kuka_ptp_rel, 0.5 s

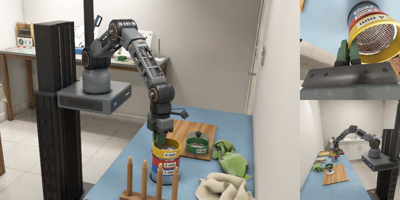R joints 40 52 76 0 52 -91, 486 -359 128, 0 0 -100, 77 -64 0, 6. Torso joints 588. Base. Camera 731 -1376 656, -26 91 -33, 96 28 4

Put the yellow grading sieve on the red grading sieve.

PTP_REL {A1 0.04, A2 1.52, A3 -0.34, A4 0.00, A5 -1.15, A6 -0.04}
GRIP(0.1)
